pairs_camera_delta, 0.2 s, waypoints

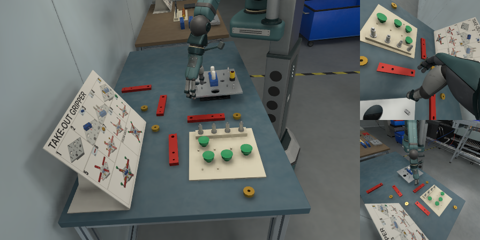R 68 -125 1023, 18 65 74, -48 71 -51, 70, tips 15 4 124, 24 89 125, 6 89 125. Base. Camera 642, -11 -80 -59

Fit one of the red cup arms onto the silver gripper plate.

position x=-6 y=+54 z=-7 rotation rx=+0.0 ry=+0.9 rz=-0.1 thumb thumb_x=+0 thumb_y=+0 thumb_z=+0 index index_x=+0 index_y=+0 index_z=+0 middle middle_x=+0 middle_y=+0 middle_z=+0 | base forward=+0 left=+0 turn_left=+0.0
